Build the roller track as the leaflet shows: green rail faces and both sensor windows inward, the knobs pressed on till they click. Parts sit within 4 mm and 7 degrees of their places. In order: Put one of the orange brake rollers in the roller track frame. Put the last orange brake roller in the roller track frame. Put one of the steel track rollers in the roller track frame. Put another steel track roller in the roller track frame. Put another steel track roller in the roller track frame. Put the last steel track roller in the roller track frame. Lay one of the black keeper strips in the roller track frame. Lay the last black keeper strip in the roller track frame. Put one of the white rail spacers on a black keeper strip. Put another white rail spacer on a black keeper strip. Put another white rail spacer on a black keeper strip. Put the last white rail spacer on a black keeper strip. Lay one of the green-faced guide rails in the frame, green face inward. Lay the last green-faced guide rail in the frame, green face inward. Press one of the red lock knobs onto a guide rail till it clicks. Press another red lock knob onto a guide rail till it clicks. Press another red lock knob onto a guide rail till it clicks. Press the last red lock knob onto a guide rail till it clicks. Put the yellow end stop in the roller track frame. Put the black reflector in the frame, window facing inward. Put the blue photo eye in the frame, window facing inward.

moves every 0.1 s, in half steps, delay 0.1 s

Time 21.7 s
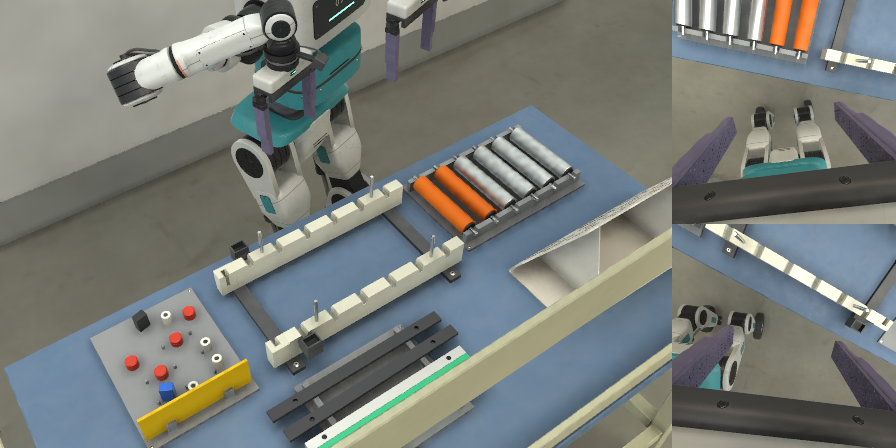C547 R468746543500600500440500420128e398705536 L534735588500600500440500420128e569689650

hold
B500500498
B501500491
B502500483
B503500474
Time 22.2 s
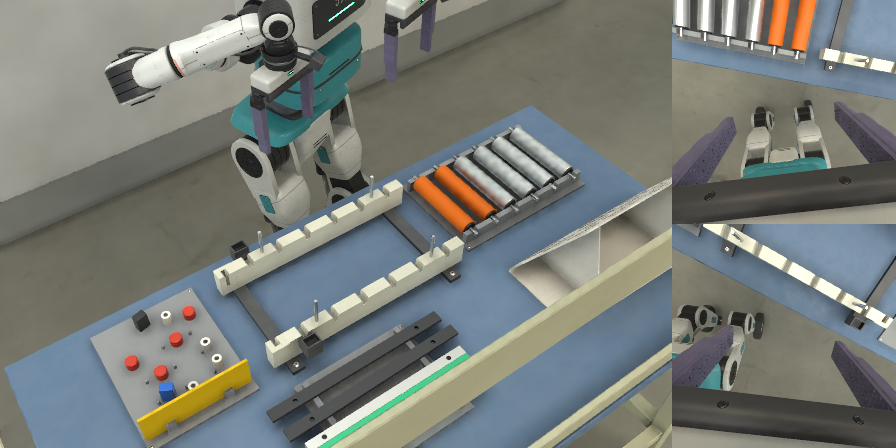C547 R466746543500600500437500422128e395705538 L532735586500600500438500422128e569689648

B504500466
R498500501 B505500458
L498500499 B505500451
B506499445
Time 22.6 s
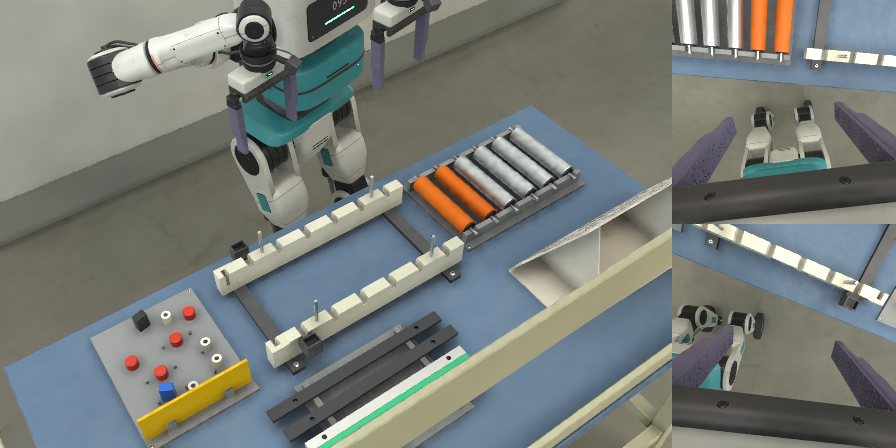C547 R453746543500600500428500430128e383705546 L525735577500600500428500430128e569689634

B507499439
B507500433
B508500429
R498500501 B508499425
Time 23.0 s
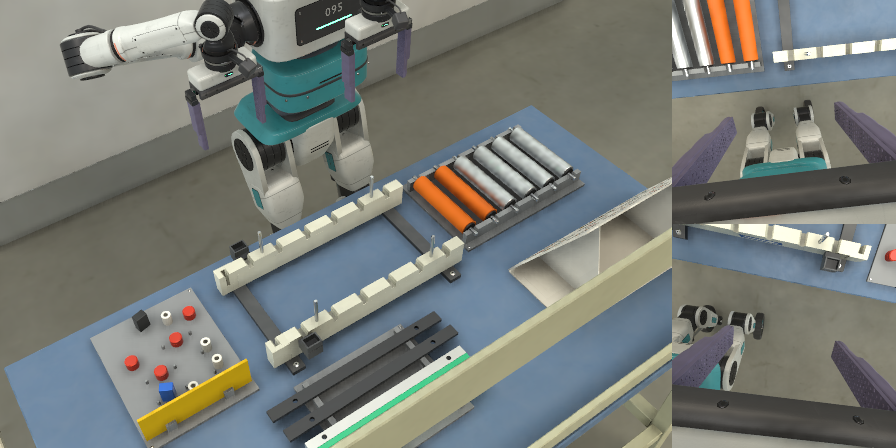C547 R436746545500600500417500444128e370705558 L512735566500600500417500444128e566689617

B508499422
B509500421
B509500420
B509499420
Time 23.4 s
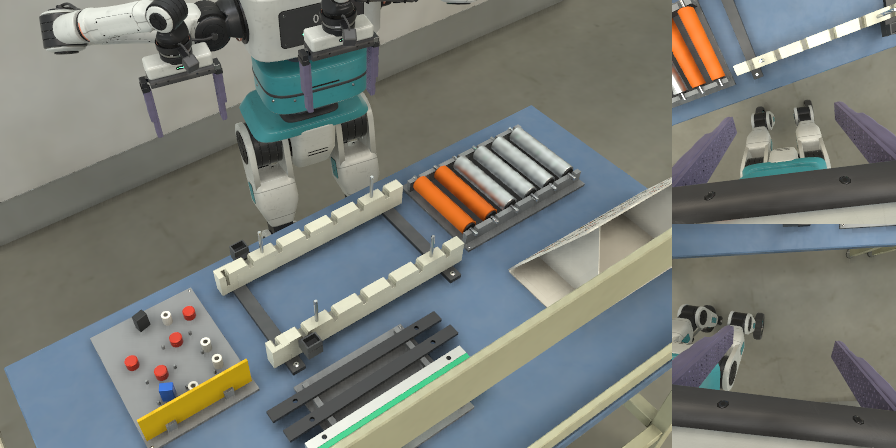C547 R414746553500600500406500466128e353706582 L493735555500600500406500465128e558689592

B509499421
R498500501 B508499423
L500500500 B508499425
B508500429
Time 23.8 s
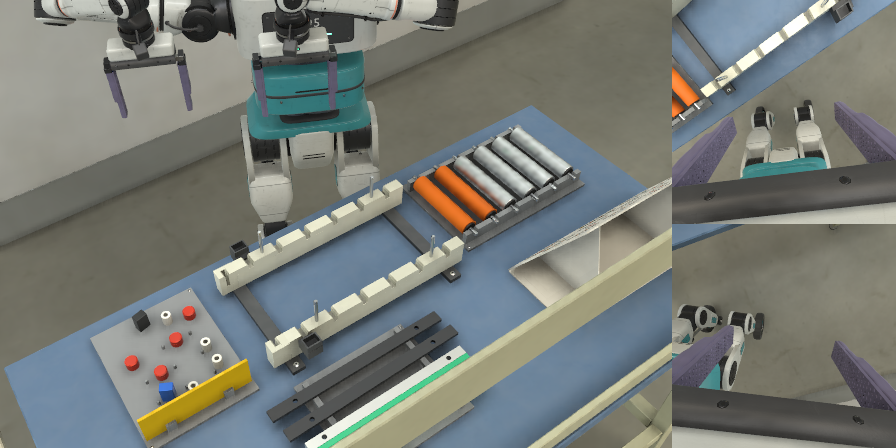C547 R394746567500600500401500489128e341706609 L471735549500600500401500489128e543689570

B507500434
B507500439
B506500445
B505500451
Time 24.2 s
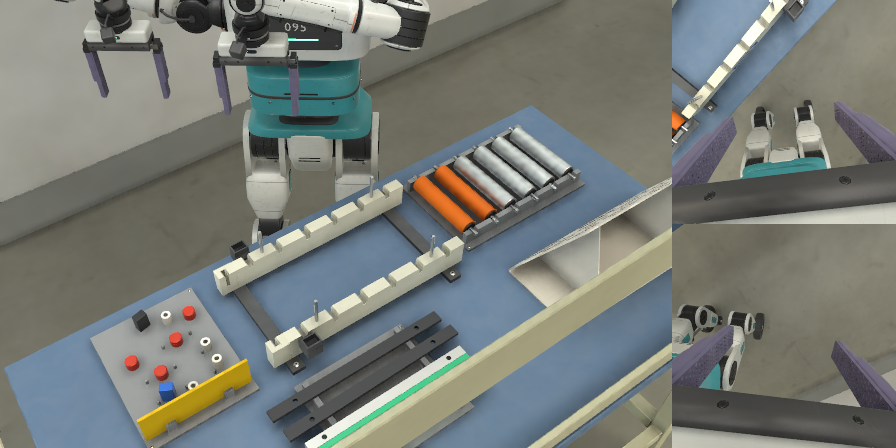C547 R381746581500600500400500509128e338706634 L453735549500600500400500509128e526689554

R502500499 L502500499 B505499459
B504499466
B503500474
B502500483
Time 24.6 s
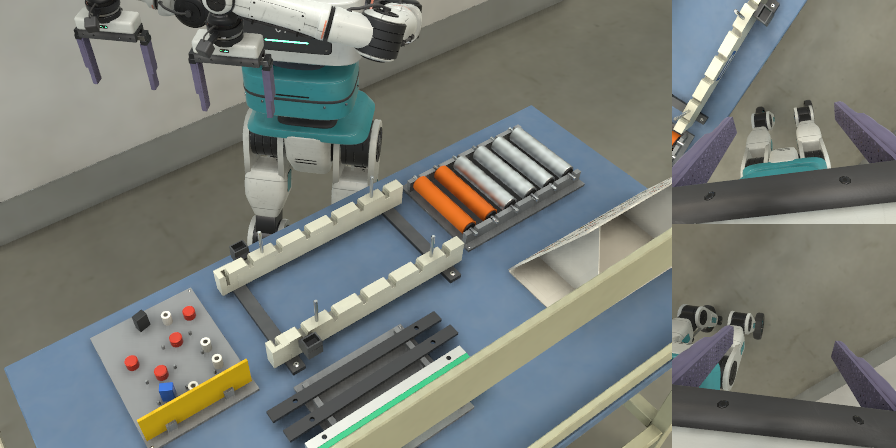C547 R373746591500600500402500522128e338705652 L441735550500600500402500522128e513689544

R501498498 L502500499 B501500492
B501500502
B506500513
L502500499 B512500526
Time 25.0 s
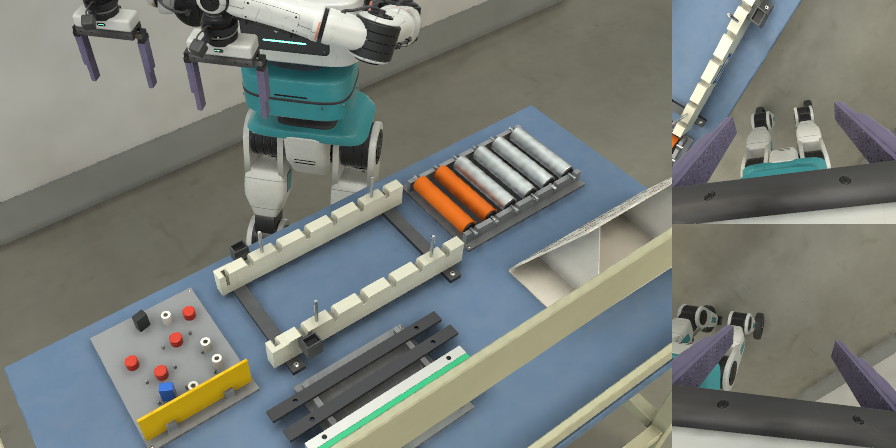C547 R373746590500600500402500522128e338704650 L441735549500600500402500522128e513689543

R501502496 B518501538
B523501549
L503500497 B527502558
B530502565
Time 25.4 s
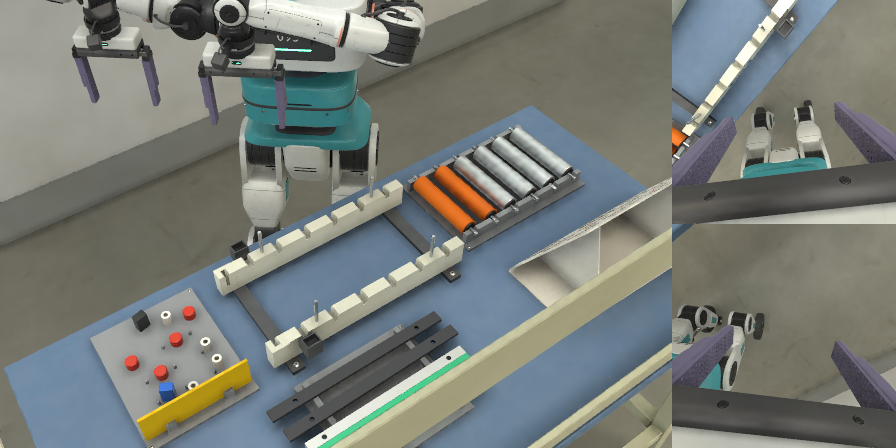C547 R380746566500600500400500507128e336704621 L453735535500600500400500507128e525689540

R501500498 B532502570
B534502573
B534502574
B533502572
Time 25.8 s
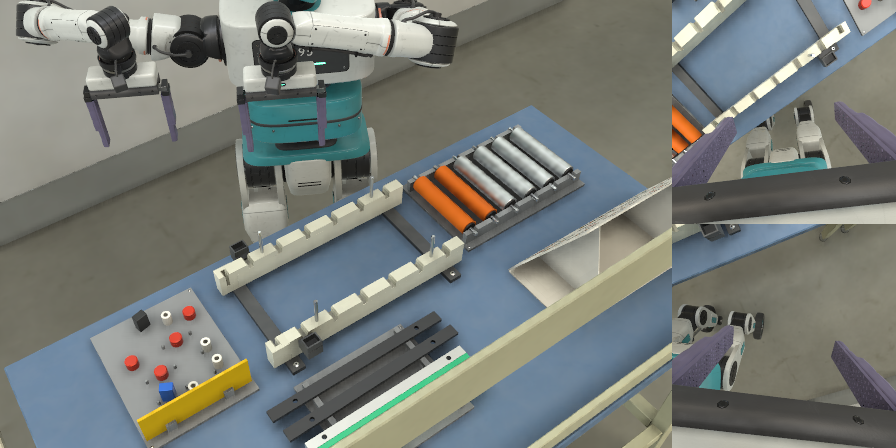C547 R394746536500600500401500488128e339704588 L471735520500600500401500488128e538690539

B531502569
B529502563
B525502555
B521501545
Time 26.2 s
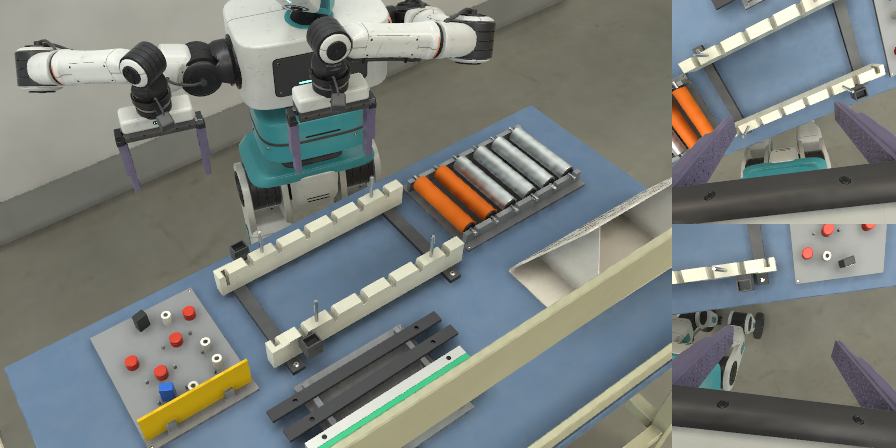C547 R414746509500600501405500468128e350704546 L493736509500600500405500468128e556690541

B515500533
R497500503 B510500521
L496498501 B504500509
L496498501
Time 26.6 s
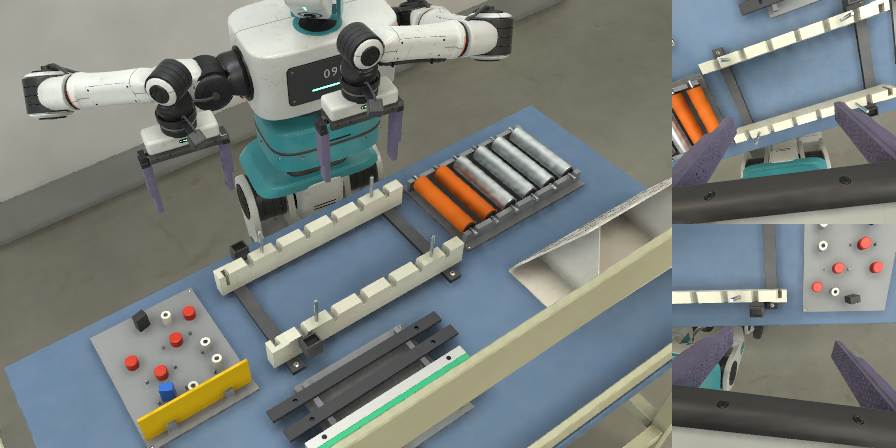C547 R425746498500600501409500459128e360704525 L504735505500600500409500459128e565690543

hold
hold
R500500500
hold
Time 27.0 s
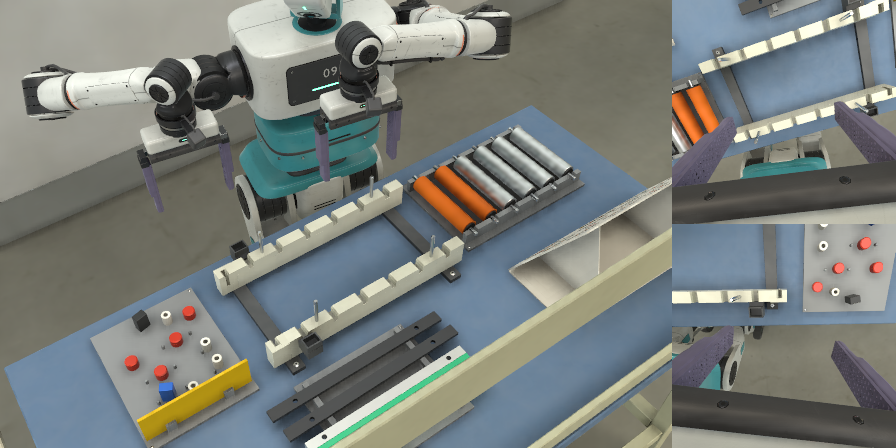C547 R424746498500600500409500460128e360704526 L503735505500600500409500459128e564689544

hold
R491508498500516500460 L519522515500498500460e528492517
R484518496500530500460 L541546532500496500460e558498529
R484522496500534500460 L555558544500494500460
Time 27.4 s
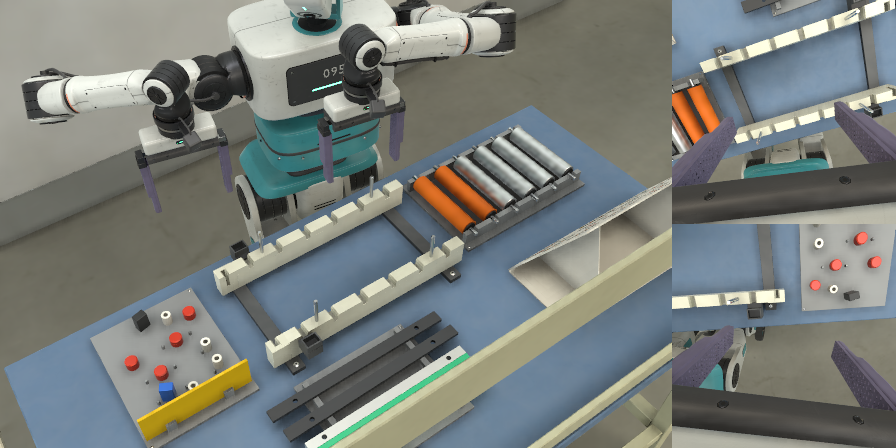C547 R423747498500600500406500467128e359706526 L506739507500600500409500458128e567689545

R484520496500534500500 L557562546500494500500
R487514498501524502500 L544548535502496499460
R491508498501514502500 L526528519502498499460
R494506500500510500500 L518518513502498499472
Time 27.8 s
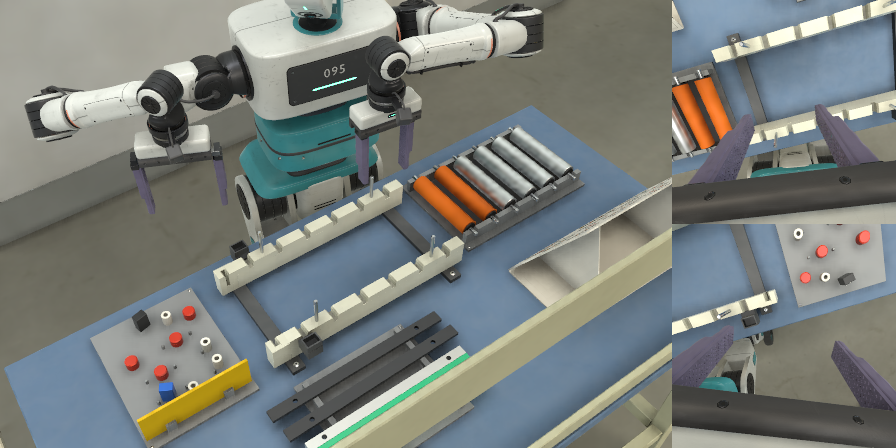C547 R420751497500600500401500489120e358716524 L517751516500600499411500455059e582694552

R496506499500510500460 L517518514
R495506497499510502460e497502503 L517520514
R494506500500510500460e495494510 L517520514500498500500
R494506500500512500460e491486519 L522522517
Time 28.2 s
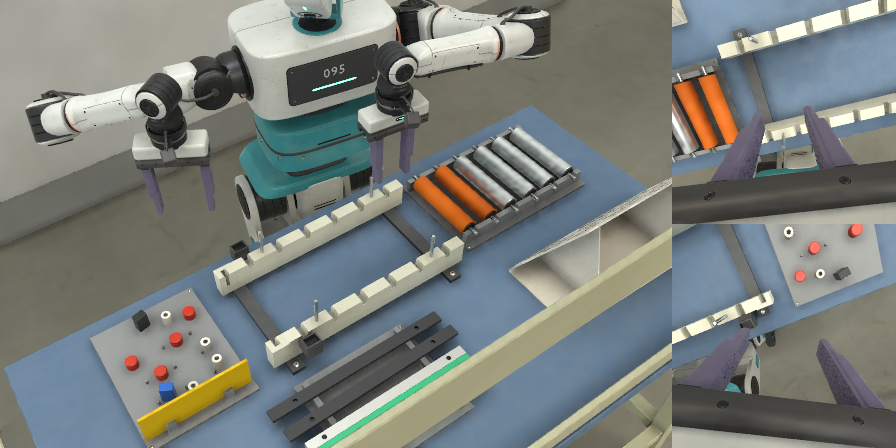C547 R419752497500600500400500496088e358718525 L521755519500600500411500454052e587697554

R487512500500522500460e482450553 L538540529500496500500
R482518497500530500500e483430570 L554560543500494500500
R482520497499534498500 L561566551500494500500
R482520497499536498465 L563568550502494499500
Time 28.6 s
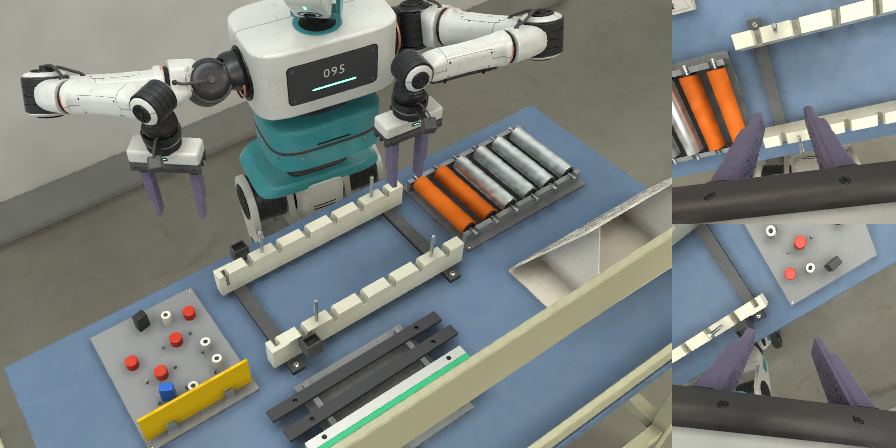C547 R416756497500600501401500517052e355706537 L531767528500600499413500451052e598703563

R482520495500536500500 L562568549502494499500
R482520495499534502500 L562568549502494499500
R482520497498534501500 L560568549500494500500
R482520497500534500500 L560566547500496500500
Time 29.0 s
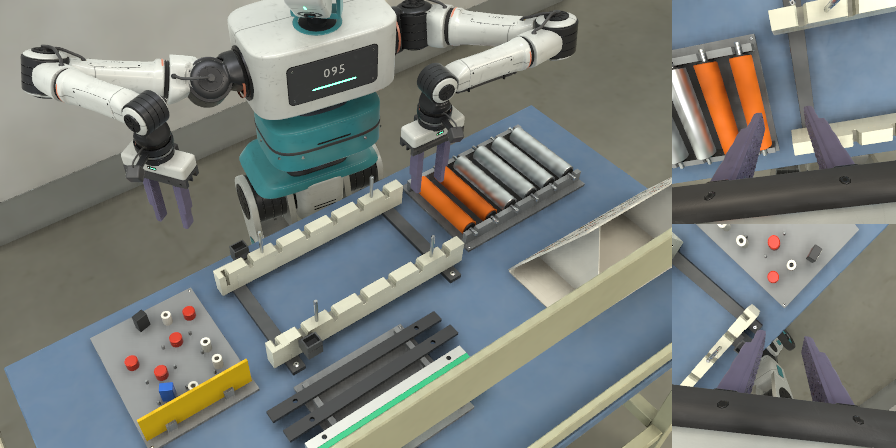C547 R412761496500600500410500543039e354702544 L545782539500600500415500447052e609714579

R482520497500534500500 L552556543502496499500
R482522497500536500500 L541544534
R482522497500536500500 L522524519
R484522496498534501500 L508508506499500498500
